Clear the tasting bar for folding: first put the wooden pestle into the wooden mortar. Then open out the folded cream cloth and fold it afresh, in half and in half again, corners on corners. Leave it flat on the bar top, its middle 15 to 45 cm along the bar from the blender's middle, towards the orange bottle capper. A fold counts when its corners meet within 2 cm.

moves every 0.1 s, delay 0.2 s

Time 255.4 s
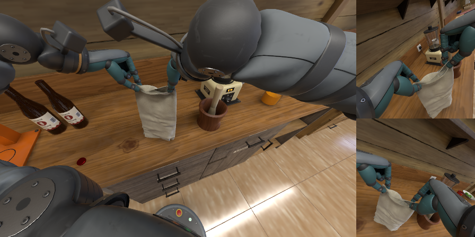C550 R493549325473592527509474596000t516535626i518549625m507544567r490541560l478540554e568526272 L466554332536592512466525409000t516464625i517448626m506456567r490459560l478460554e391545270

R505515514500501500500 L506515515501501500500
R505515514 L506515515500501500500
R506515514500501500500 L505515515500501500500
R506514515 L506514516
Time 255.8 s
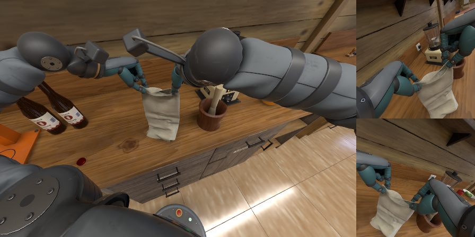C550 R495556331474592528511474596000t516535626i518549625m507544567r490541560l478540554e569531273 L469561339536592512465525410000t516464625i517448626m506456567r490459560l478460554e392545273

R506514517500501500500 L507513518501501500500
R507512520 L508512521
R508511522 L507510522
R509510523 L508509523
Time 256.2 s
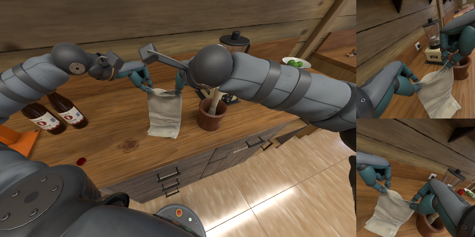C550 R497562340474593528512475596000t516535626i518549625m507544567r490541560l478540554e568535275 L471567348536592511463526411000t516464625i517448626m506456567r490459560l478460554e394546280

R508509523 L508510523
R508509523 L508510523
R508509522 L508509522
R508510522 L508509523
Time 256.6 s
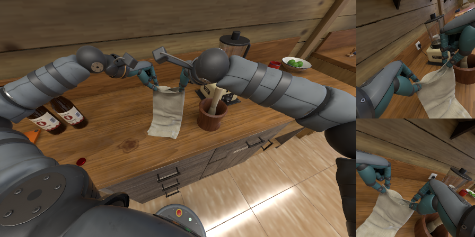C550 R501566351474593528512475596000t516535626i518549625m507544567r490541560l478540554e567539276 L474572359536592511463526411000t516464625i517448626m506456567r490459560l478460554e398549289

R508510522 L508510522
R507509520 L507509520e511503517
R506507516 L506506516
R503503508 L504502508
